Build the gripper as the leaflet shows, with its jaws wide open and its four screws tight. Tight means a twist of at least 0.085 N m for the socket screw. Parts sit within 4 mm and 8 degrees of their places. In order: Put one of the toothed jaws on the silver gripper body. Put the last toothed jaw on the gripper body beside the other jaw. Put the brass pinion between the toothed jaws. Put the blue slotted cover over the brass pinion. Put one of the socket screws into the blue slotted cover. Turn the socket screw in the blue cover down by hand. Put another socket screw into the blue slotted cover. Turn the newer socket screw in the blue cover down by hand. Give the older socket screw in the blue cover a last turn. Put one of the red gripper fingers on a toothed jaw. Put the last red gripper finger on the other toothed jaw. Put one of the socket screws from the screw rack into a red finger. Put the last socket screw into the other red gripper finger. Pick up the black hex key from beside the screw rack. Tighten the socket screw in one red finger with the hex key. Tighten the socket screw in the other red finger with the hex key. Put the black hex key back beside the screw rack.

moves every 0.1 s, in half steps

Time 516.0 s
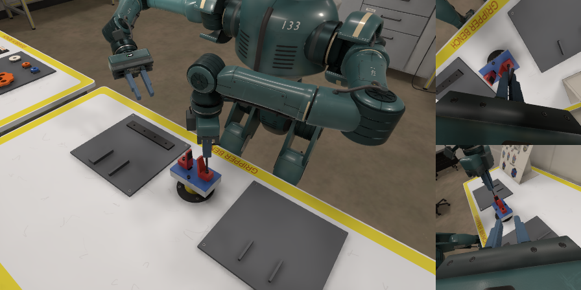C543 R456609415545547424414499449026e435579531 L497622374501600499518499402004e569572349

L500500502500392500500e500488502
L500500500500392500500
L500498500500392500500
L500498500500392500500
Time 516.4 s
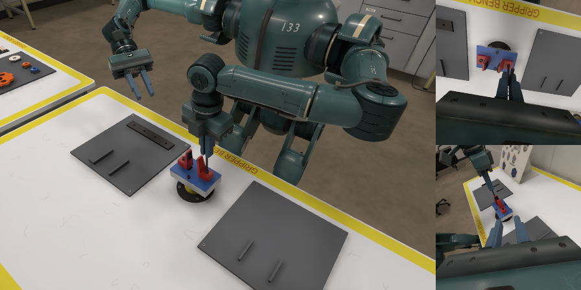C543 R456609415545547424414499449026e435580531 L498622374501600500583499445004e569570349

L500500502500392500500
L500500502500392500500
L500500500500392500500
L500500500500390500500
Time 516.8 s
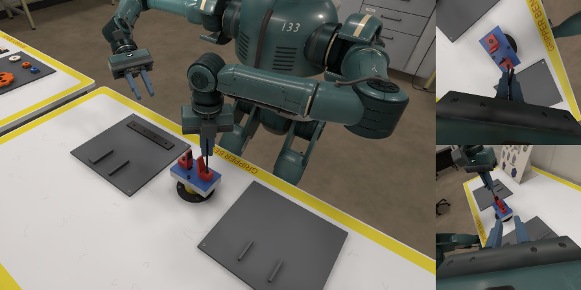C543 R456609415545547424414499449026e435580531 L499622375501600501598499521004e569569350

L502500498500398500500
L502500498500436500500
L500500500
hold
